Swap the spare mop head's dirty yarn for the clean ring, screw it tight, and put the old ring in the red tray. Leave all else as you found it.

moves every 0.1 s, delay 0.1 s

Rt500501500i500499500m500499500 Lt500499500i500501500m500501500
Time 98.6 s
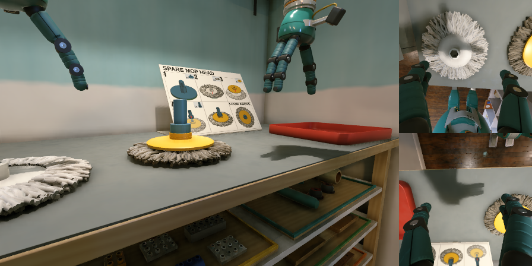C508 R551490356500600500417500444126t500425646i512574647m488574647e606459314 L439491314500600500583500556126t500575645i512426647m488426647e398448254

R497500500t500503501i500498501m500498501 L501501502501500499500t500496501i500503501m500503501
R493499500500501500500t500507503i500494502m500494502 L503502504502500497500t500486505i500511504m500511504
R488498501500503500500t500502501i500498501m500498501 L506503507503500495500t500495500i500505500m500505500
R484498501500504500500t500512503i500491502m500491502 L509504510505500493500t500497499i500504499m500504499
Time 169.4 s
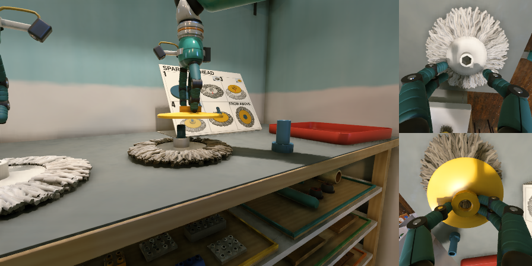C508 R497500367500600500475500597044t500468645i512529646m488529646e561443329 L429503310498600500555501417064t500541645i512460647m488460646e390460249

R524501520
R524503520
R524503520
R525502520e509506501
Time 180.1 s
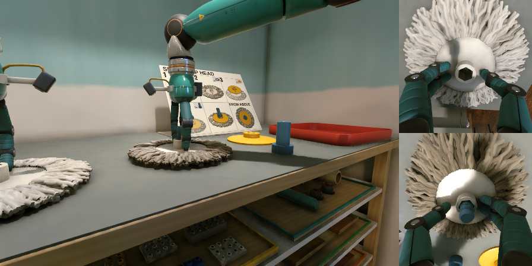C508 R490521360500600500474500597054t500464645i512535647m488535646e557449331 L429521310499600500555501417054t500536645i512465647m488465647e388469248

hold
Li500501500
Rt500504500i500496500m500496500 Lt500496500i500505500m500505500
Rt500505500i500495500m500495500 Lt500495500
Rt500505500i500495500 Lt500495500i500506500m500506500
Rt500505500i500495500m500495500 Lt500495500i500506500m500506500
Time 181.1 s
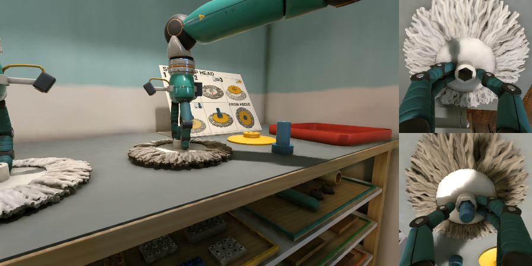C508 R490521360500600500474500597036t500473645i512526647m488526646e557449331 L429521310499600500555501417034t500527646i512475647m488476647e388469248

Rt500505500i500495500m500495500 Lt500499500i500506500m500506500
Rt500501500i500500499m500495500 Li500502499m500502499
Rt500501500i500498500m500499500 Lt500490497i500508497m500507497
Rt500510497i500492498m500494498 Lt500480493i500514495m500513495
Rt500519493i500485496m500488496 Lt500474490i500518494m500518494
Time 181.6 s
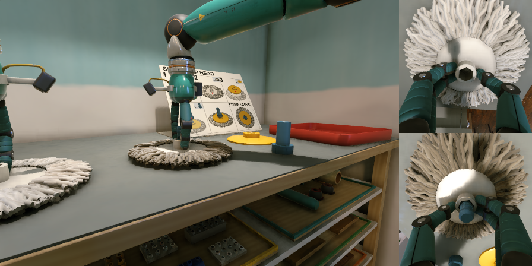C508 R490521360500600500474500597032t500475646i512525647m488523647e557449331 L429521310499600500555500417031t500526646i512477647m488479646e388469248

Li500518494m500517494
Ri500485496m500487496 Li500519494m500518494
Rt500517494i500485495
Ri500484495
Rt500518493
Rm500486495
Rt500519493i500484495
Ri500483495
Rt500520492m500485495
hold
Rt500521492i500482494
R500499500m500484495 L500499500
R500497500i500481494 L500498500
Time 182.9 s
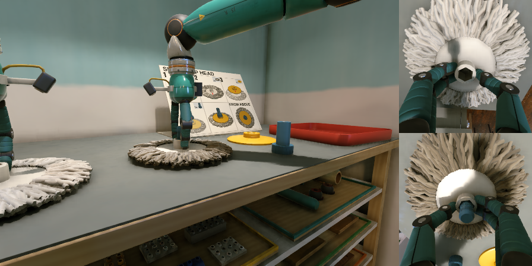C508 R490521360500600500474500597028t500477645i512524647m488521646e557449331 L429521310499600500555501417028t500524645i512477647m488480646e388469248

R500496500t500522491 L500496500
R500495500t500523491m500483494 L500494500
R500494500i500480493 L500494500
R500494500 L500494500
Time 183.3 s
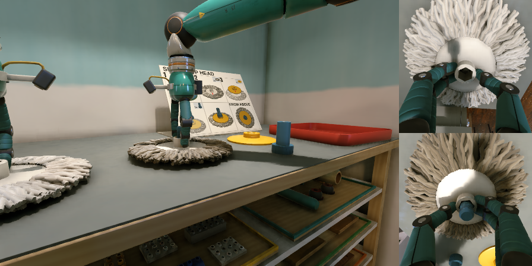C508 R490519360500600500474500597028t500477645i512524647m488521646e558448331 L429520310499600500555500417028t500524645i512477647m488480646e388468248

R500494500 L500494500
R500494500 L500494500
R500493500 L500494500
R500493500 L500494500
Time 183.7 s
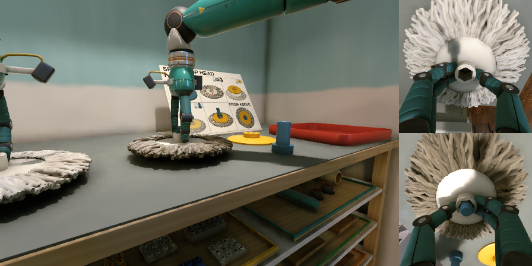C508 R490516360500600500474500597028t500477645i512524647m488521646e558447330 L429517310499600500555501417028t500524645i512477647m488480646e388467248

R500494500 L500494500
R500495499 L500494500
R500495499 L500494500
R500496500 L500496500
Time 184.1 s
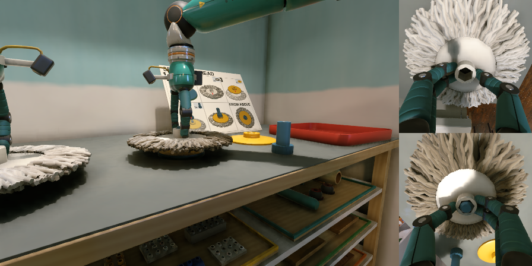C508 R490514360500600500474500597028t500477645i512524647m488521646e558447330 L429515310499600500555500417028t500524645i512477647m488480646e389466248

hold
R500500500
hold
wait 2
R500495500 L500496500
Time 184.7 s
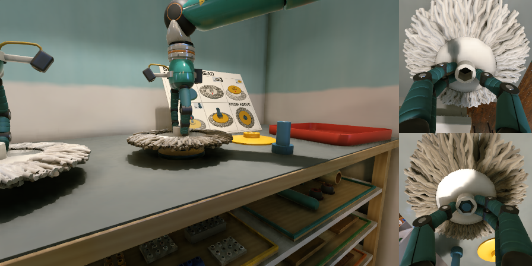C508 R490513360500600500474500597028t500477645i512524647m488521646e558446330 L429514310499600500555500417028t500524645i512477647m488480646e389466248

R500491500 L500492500
R500487500 L500488500
R500485500 L500487499
R500483500 L500485499
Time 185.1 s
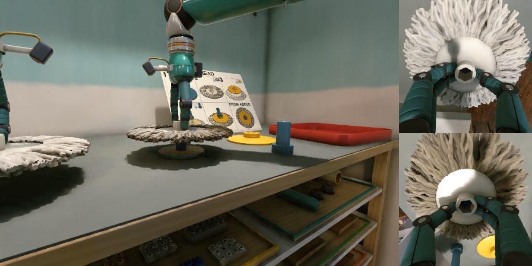C508 R490508360500600500474500597028t500477645i512524647m488521646e558445330 L429510310499600500555500417028t500524645i512477647m488480646e389464248

R500483500e501498499 L500485500
R500484500 L500485500
R501485500 L500486500
R500486500 L500487500e502490501
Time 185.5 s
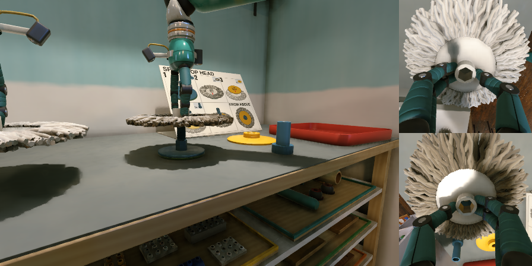C508 R490501360500600500474500597028t500477645i512524647m488521646e558443329 L429503310499600500555500417028t500524645i512477647m488480646e390460249

R500488500 L500490500e502488500
R500491500 L500492500
R499493500e499496499 L500493501500500499500e501489498
L500499500
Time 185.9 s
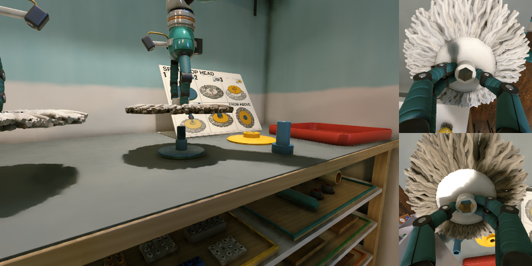C508 R490497360500600500474500597028t500477645i512524647m488521646e557442329 L429500310500600500555500417028t500524645i512477647m488480646e390456248

R500499500
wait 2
B500499500
B500494500
B500488500
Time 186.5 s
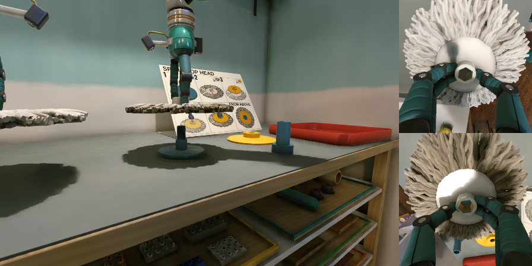C508 R490497360500600500474500597028t500477645i512524647m488521646e558442329 L429499310500600500555500417028t500524645i512477647m488480646e391455249

B500482500
B500477500
B500472500
B500469500
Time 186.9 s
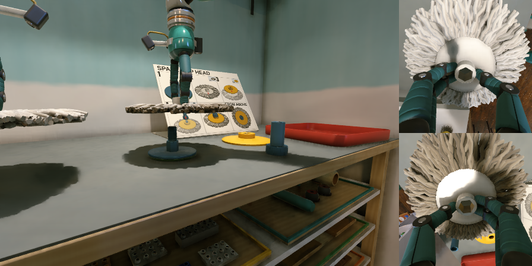C508 R494497361500600500473500596028t500477645i512524647m488521646e563442331 L434500310500600500556500417028t500524645i512477647m488480646e397455249

B500467500
B500465500
B500465500
B500466500
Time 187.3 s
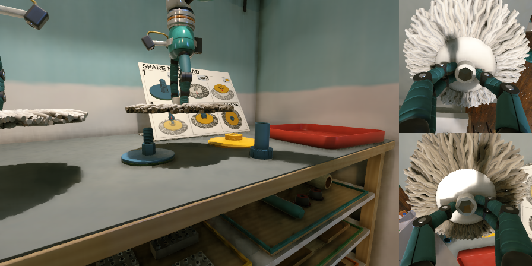C508 R491495362500600500475500597028t500477645i512524647m488521646e558440329 L430498312500600500554500416028t500524645i512477647m488480646e390454251

B500468500
B500471500
B500475500
B500481500
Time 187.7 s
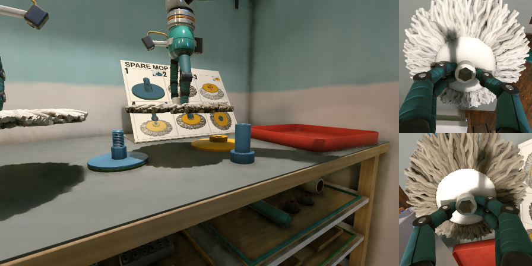C508 R493498362500600500474500597028t500477645i512524647m488521646e562443331 L433501312500600500555500417028t500524645i512477647m488480646e394456251

B500486500
B500492500
hold
hold
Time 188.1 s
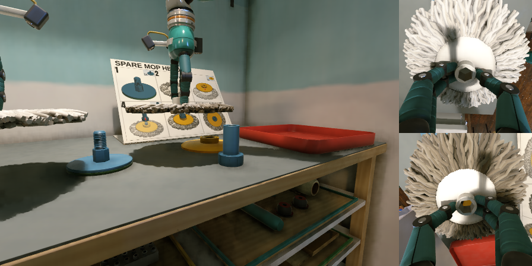C509 R490497362500600500474500597028t500477645i512524647m488521646e557442330 L429500312500600500555500416028t500524645i512477647m488480646e389455251

R499499499
hold
hold
hold
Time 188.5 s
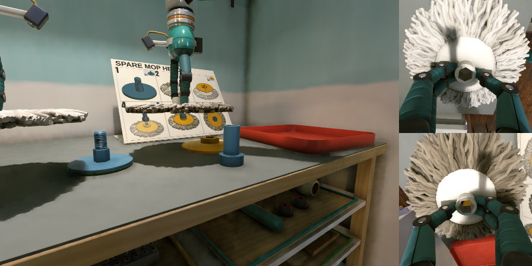C509 R489497362500600500474500597028t500477645i512524647m488521646e557442330 L429500312500600500555500416028t500524645i512477647m488480646e389455251

hold
R505500502500501500500 L501500501
R511500505 L503500503500501500500
R517500508500502500500 L505500505
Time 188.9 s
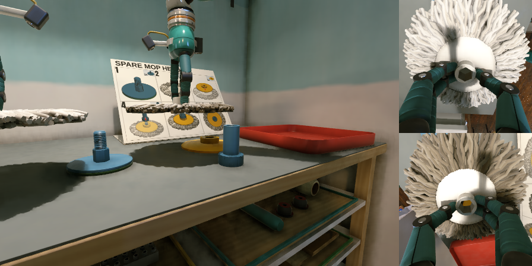C509 R491497363500600500475500597028t500477645i512524647m488521646e559442330 L429500313500600500555500416028t500524645i512477647m488480646e390455251

R522499510500503500500 L506500507500501500500
R527499512500504500500 L507500508500502500500
R529500513500505500500 L508500508500502500500
R530500514500505500500 L508500508500502500500
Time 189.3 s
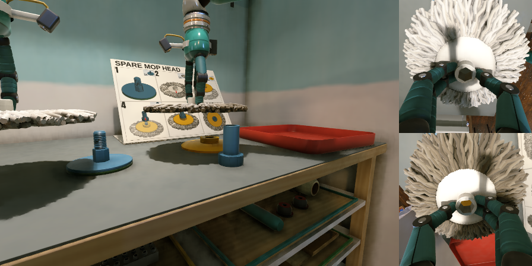C509 R499497366500600500479500598028t500477645i512524647m488521646e564442330 L431500315500600500553500415028t500524645i512477647m488480646e392456253

R530500514500504500500 L508500508500502500500
R530500514500504500500 L508500508500502500500
R530500513500504499500e517506498 L508500508501502500500
R530500513500504499500 L508500508501502500500
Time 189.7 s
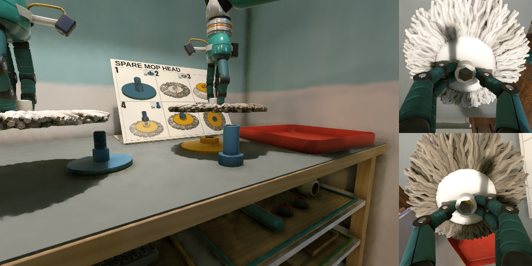C509 R514497373500600500486500599028t500477645i512524647m488521646e575444328 L435500319500600500550499414028t500524645i512477647m488480646e397455258

R530500514500504500500 L508501508500502500500
R530500514500504500500 L508501508500502500500
R530500513500505500500 L508500509500502500500
R530500513501505500500 L508499509500502500500
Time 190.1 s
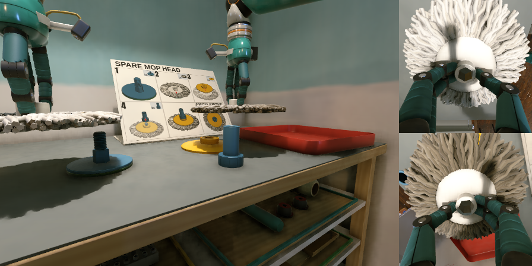C509 R526498378500600500492500600028t500477645i512524647m488521646e579445327 L439501322500600500548500412028t500524645i512477647m488480646e399456260

R529499514501504500500 L508500508500502500500
R529499514500504500500 L508500508500502500500
R530500513500504499500 L507500508500502500500
R529500513500504499500 L508500508501502500500
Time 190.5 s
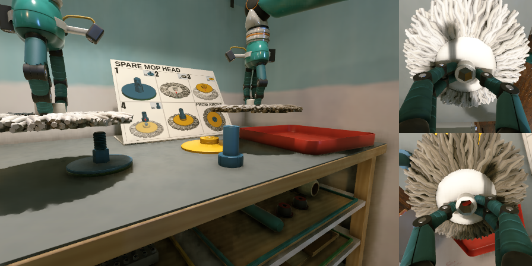C509 R540498385500600500500500600028t500477645i512524647m488521646e585446325 L442501327500600499545499411028t500524645i512477647m488480646e405456264

R529500513500504500500 L508500508501502500500
R530500514500505500500 L508500508500502500500
R530500514500505500500 L508500508500502500500
R529502513501504500500 L508500508500502500500
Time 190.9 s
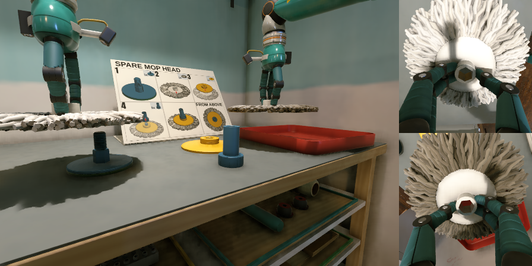C509 R552498390500600500505500600028t500477645i512524647m488521646e587447324 L445501330500600500542500409028t500524645i512477647m488480646e408456266

R529503513501504499500e501506501 L507500508500502500500
R529504514500504499500 L508500508500502500500
R529505514500504500500 L508500508500502500500
R528505514500504500500 L508500508500502501500
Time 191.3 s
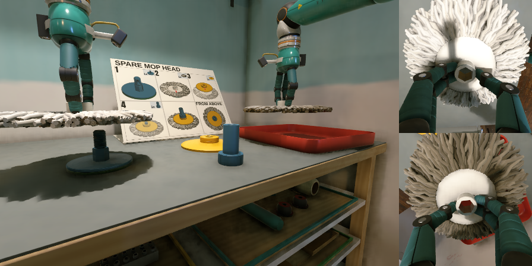C509 R566499397500600500512500599028t500477645i512524647m488521646e586448326 L449500334501600500539499408028t500524645i512477647m488480646e415455270

R528507513500504500500 L507501508500502501500
R525510512501503499500 L507502508501502500500
R521513510501503499500 L506503506
R514515507 L504504504500501500500
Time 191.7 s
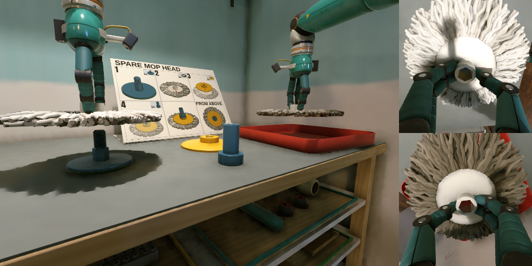C509 R577502402500600500517500599028t500477645i512524647m488521646e582450327 L452501337500600500537500407028t500524645i512477647m488480646e419455271

R508516504500501500500 L502505502
R503514502 L501504501
R501510501 L500503500
R500505500
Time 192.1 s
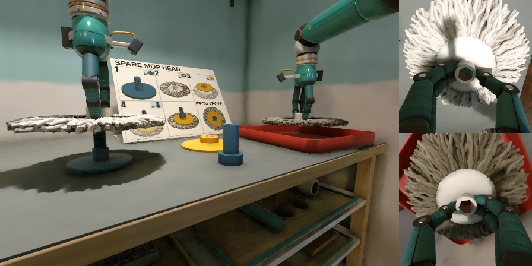C509 R581508404500600500519500598028t500477645i512524647m488521646e580453329 L453503338500600500536500407028t500524645i512477647m488480646e420456272

hold
hold
hold
R499501499
R498503498
